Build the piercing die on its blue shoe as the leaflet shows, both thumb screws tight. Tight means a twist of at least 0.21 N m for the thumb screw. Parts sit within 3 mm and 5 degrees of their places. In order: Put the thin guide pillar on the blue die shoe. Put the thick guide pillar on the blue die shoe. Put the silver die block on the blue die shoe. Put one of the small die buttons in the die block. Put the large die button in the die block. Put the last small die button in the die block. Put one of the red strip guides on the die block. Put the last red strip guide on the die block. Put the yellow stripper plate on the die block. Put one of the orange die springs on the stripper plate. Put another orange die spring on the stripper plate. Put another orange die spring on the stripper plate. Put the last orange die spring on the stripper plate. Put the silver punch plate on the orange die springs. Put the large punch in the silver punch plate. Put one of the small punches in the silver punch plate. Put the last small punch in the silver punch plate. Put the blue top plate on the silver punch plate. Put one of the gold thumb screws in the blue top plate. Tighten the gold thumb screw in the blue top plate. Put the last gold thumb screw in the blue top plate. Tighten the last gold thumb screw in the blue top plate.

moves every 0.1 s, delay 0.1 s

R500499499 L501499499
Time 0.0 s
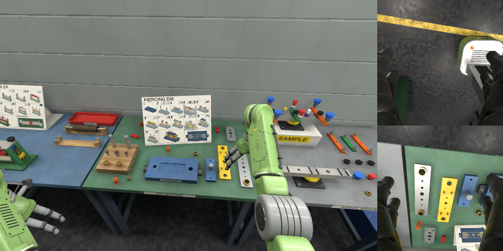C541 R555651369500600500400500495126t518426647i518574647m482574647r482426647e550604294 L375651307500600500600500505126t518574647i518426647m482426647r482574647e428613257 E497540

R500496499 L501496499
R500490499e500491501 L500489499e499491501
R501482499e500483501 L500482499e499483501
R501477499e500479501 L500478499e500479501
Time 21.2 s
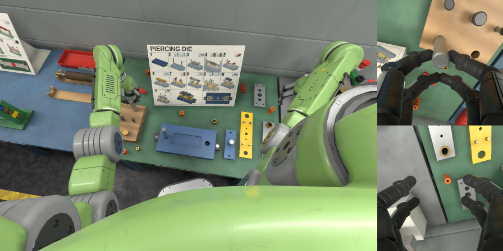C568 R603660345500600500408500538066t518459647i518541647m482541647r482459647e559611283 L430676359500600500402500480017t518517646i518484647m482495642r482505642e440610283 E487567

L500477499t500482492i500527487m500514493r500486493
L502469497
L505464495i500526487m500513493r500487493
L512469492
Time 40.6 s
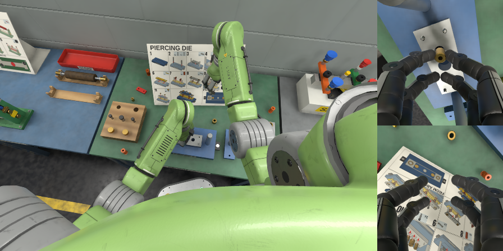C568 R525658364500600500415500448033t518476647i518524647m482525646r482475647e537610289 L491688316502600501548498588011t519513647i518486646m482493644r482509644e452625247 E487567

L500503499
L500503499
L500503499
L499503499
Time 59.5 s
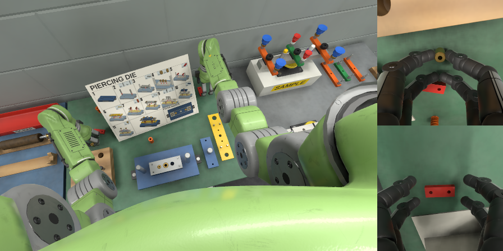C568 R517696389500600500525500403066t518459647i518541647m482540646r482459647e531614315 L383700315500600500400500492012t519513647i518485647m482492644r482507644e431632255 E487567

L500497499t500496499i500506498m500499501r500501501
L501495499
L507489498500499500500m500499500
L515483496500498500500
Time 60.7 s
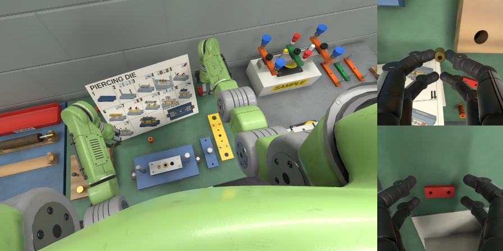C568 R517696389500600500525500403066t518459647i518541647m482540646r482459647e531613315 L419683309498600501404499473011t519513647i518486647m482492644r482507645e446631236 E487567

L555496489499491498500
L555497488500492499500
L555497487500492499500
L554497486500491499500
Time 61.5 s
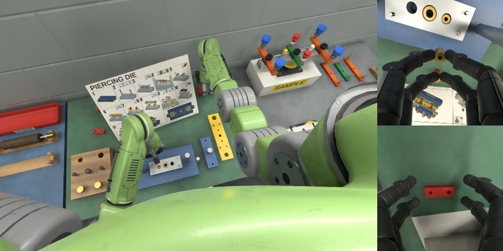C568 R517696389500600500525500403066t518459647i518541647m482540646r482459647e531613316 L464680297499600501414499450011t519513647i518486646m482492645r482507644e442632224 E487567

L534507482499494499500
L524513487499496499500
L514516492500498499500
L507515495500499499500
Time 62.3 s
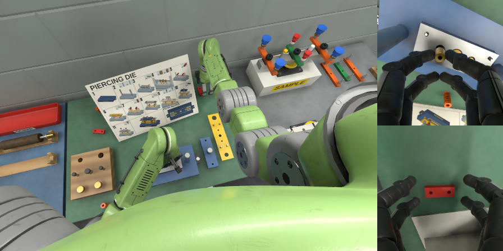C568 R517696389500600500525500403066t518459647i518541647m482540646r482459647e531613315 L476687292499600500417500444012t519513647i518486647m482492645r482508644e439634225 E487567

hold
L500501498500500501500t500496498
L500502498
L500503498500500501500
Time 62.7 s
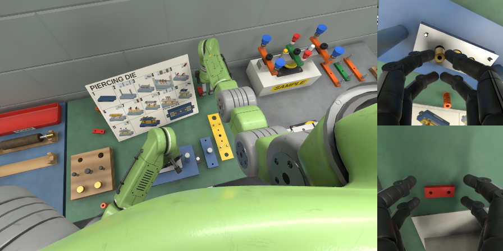C568 R517696389500600500525500403066t518459647i518541647m482540646r482459647e531613315 L476688291499600500417499444012t519513647i518485647m482491645r482508644e439635224 E487567

L500503499
L500503499
L500503499
L500503499
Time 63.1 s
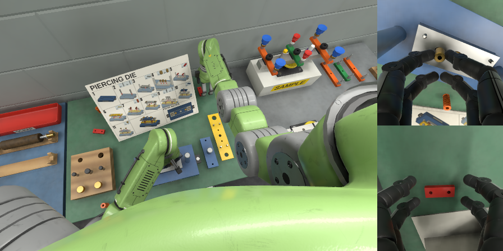C568 R517696389500600500525500403066t518459647i518541647m482540646r482459647e531613315 L476690291498600500417498444012t519513646i518485646m482491645r482508644e439635224 E487567

L500503499
L500503499
L500503499
hold
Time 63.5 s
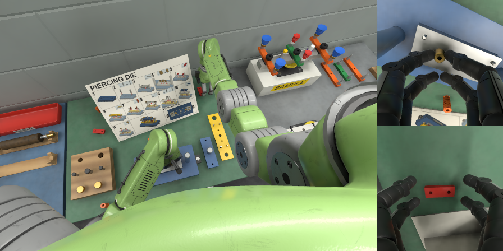C568 R517696389500600500525500403066t518459647i518541647m482540646r482459647e531613315 L476691291498600500417498444011t519513646i518485646m482491645r482508644e439635224 E487567

hold
R500506499 Lt500497499i500504499
R500513499500499501500 Lt500499500i500501500
R500515500 Lt500501500i500499500
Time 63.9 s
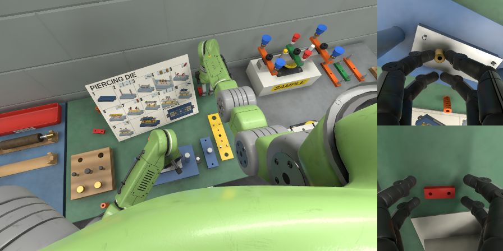C568 R517699389500600500526500403066t518459647i518541647m482540646r482459647e531614317 L476691291498600500417499444012t519513647i518485646m482491645r482508644e439635225 E487567

R500513500t500503500i500497500m500497500r500503500 Lt500501500m500498500r500502500
R500508499t500505500i500495500m500495500r500505500 Lt500502500i500498500m500497500r500503500
R500504498t500505500m500495500r500505500 Lt500502500i500497500m500496500r500504500
Rt500505500i500495500m500495500r500505500 Lt500506500i500493500m500493501r500508501
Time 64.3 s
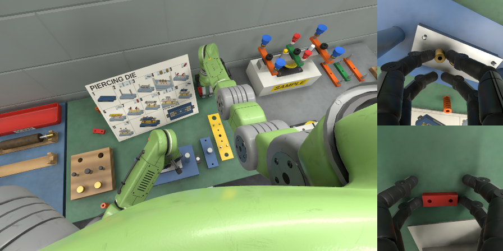C568 R517702389500600500526500403060t518463647i518539647m482537646r482463647e531614318 L476691291498600500417498444015t519515647i518484646m482488645r482510644e439635224 E487567

R500502499t500505500m500496500r500505500 L500498499t500507499i500492500m500493501r500509501
Ri500495500r500504500 L500489500t500507500i500492501m500493502r500508502
Ri500495500m500500501r500499500 L500477500t500502500i500497500
Ri500495500m500499500r500499500 L500465501i500502501r500503501
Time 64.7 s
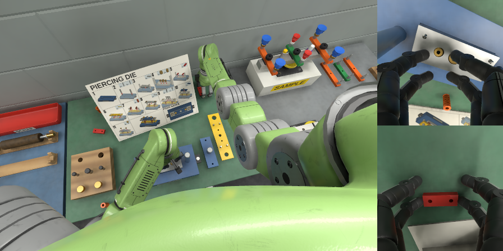C568 R517703390500600500526500403053t518468647i518536647m482535647r482465647e531614319 L476686291499600500417499444031t519522646i518476647m482481646r482519646e439634225 E487567

Rt500504499m500495499r500505499 L498459502t500503500i500499500m500494500r500506500
Rt500507498i500492498m500489498r500511498 L494463506t500509500i500493500m500489500r500511500
Rt500508498i500490498m500488498r500513498 L489471512t500514500i500487500m500485500r500515500
Rt500496501i500498501m500498501r500503501 L479481521t500515500i500484500m500484500r500516500
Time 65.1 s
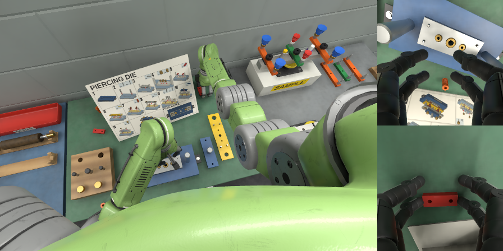C568 R517703390499600500526500403039t518474645i518529645m482534646r482466646e531614319 L473671294499600500417499444044t519531646i518471647m482471647r482529647e442630228 E487567

R500501498i500503502 L470488529500501501500
R500499498m500497500 L464493533500502500500m500493500
R501497496t500498500r500504500 L460495534r500503500
R504493490i500502500m500496500 L457495533501501501500
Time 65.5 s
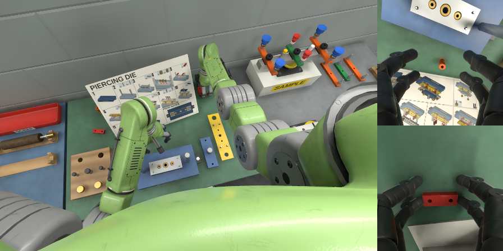C568 R517702389499600500526500403048t518468647i518531647m482534647r482465647e531614317 L459667308500600499416499445065t519540646i518460647m482460647r482540646e446627235 E487567

R507490482r500505499 L455494531501502501500
R511490469m500495500r500505499 L453493527
R514491458r500506499 L452494523501502501500
R512492450m500494499r500506499 L449494519501502501500
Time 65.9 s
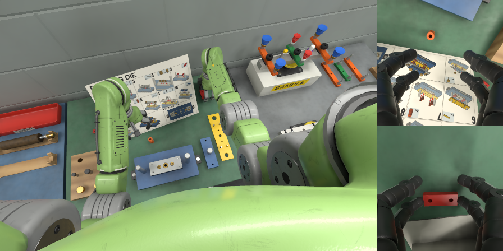C568 R521698377499600501526501403049t518468647i518533647m482535647r482466647e535621301 L439665320500600500415500447065t519541646i518459647m482459647r482541647e445624246 E487567

R508493447 L447493515501502501500
R501493446m500493498 L446493508
R493493446499500499500m500493498r500507498 L445494501501502501500
R485493448m500493498 L446495494500502501500
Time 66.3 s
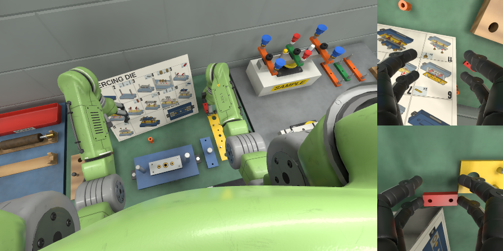C568 R522695355500600501526501403049t518468647i518533647m482534647r482466647e538626279 L416663324500600500414500450065t519541646i518459647m482459647r482541647e440621254 E487567

R478493450m500492498 L447495487500502501500
R472493454r500508499 L449496479500502501500
R467494457e502501485 L452496473501502501500e491491493
R463494460499501501500m500492499 L456497467500502501500
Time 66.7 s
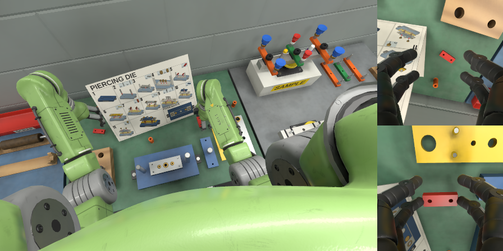C568 R511693335501600501526500403049t518468647i518533647m482534646r482466647e541627264 L394661316500600500412500452065t519541646i518459647m482459647r482541647e435619254 E487567

R460494462m500491499r500509499 L459497464
R458495463r500509498 L462497461500502501500
R457494465r500510498 L464497458
R458494466 L467497456
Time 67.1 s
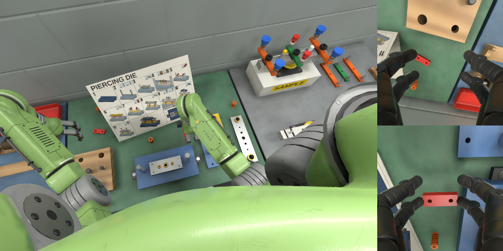C568 R494691320500600501525501403049t518468647i518533647m482534647r482466647e542628260 L377660300500600501411501454065t519541646i518459647m482459647r482541647e432617249 E487567

R458494465m500490499 L470498454499501501500
R458494464r500510498 L474498457
R459493462m500489498 L478498461499501500500
R463494460r500511498 L484498471
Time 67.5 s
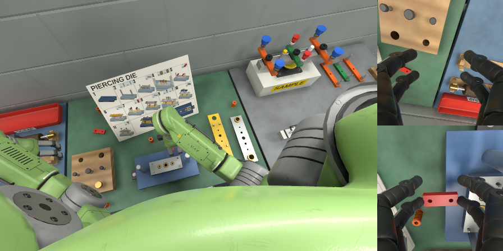C568 R476688305501600501525501403049t518468647i518533647m482534647r482466646e540628262 L365660282500600501410501456065t519541646i518459647m482459647r482541647e431615245 E487567

R467495458 L490499481
R473498459m500488498 L496499490
R480500463499501501500
R488502472r500512498
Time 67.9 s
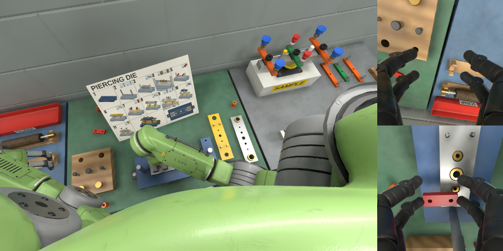C568 R465688289500600501525501403049t518468647i518533647m482534647r482466646e537629262 L363660277500600500410500456065t519541646i518459647m482459647r482541647e430615245 E487567

R493502482
R498502491m500487497
hold
R500499499r500513498 L501499499500501500500
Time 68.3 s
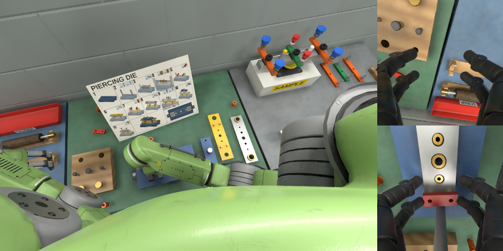C568 R462689284500600500524500403049t518468647i518533647m482533647r482466647e536629262 L363660277500600500410500456065t519541646i518459647m482459647r482541647e430615245 E487567

Rm500487497
hold
Rm500487497r500514498
hold
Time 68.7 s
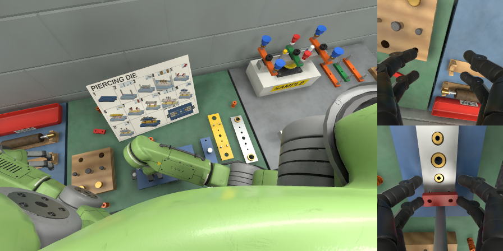C568 R462688284500600500524500403049t518468647i518533647m482533646r482466647e536629262 L363660277500600500410500457065t519541646i518459647m482459647r482541647e430615245 E487567

R502499500m500487497r500515497 L502499500
Rm500486497r500515497 L502498500
hold
Rr500516497
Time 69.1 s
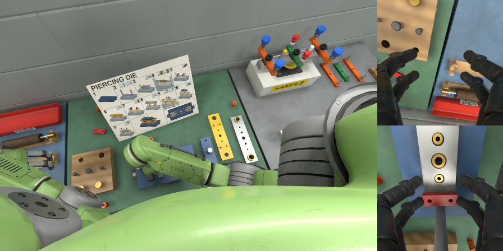C568 R462688284500600500524500403049t518468647i518533647m482533646r482466647e536629262 L363659277500600500410500457065t519541646i518459647m482459647r482541647e430615245 E487567

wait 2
R501499499501500498500r500517496
R501500499502500496500
R501501499501500497500m500485497
R501502500
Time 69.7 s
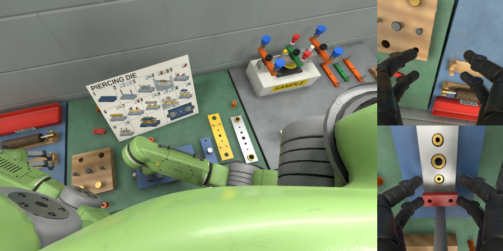C568 R462689284503600502524501403049t518468647i518533647m482533646r482467647e534629263 L363659277500600500410500457065t519541646i518459647m482459647r482541647e430615245 E487567

R502503500r500517496
R502503499
R501503499m500484497
R501503499r500518496
